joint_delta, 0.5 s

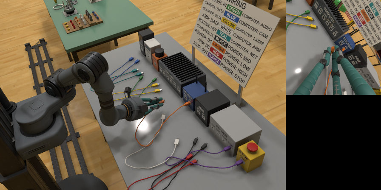R joints -24 82 49 136 -50 -78 107, 595 -73 82, 87 26 -43, 41 12 91, 16. Torso joints 705. Base. Camera 241 -908 963, 23 70 -67, 90 -42 -12

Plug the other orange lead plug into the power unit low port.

R517517526344505549613491 B500500500
